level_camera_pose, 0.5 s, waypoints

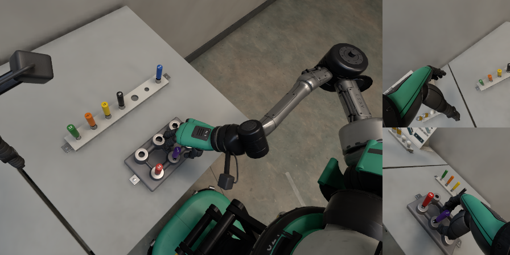R 85 570 173, -14 99 -3, -91 -11 39, 36, tips 15 22 124, 24 73 126, 6 73 125, -10 39 63, -21 39 57. L -223 348 114, 0 100 0, 74 0 -67, 96, tips 15 12 123, 21 -106 124, 4 -106 125, -13 -107 122, -28 -104 102. Camera 664, 19 90 39, 98 -20 0
R521643293486599497409489539036t500500500i500500500m500500500r500500500l500500500 L444587279500600500574500433096t500500500i500500500m500500500r500500500l500500500

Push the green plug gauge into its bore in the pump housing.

R521638293486599497409489539037t500499501i500501500r500501502l501500502
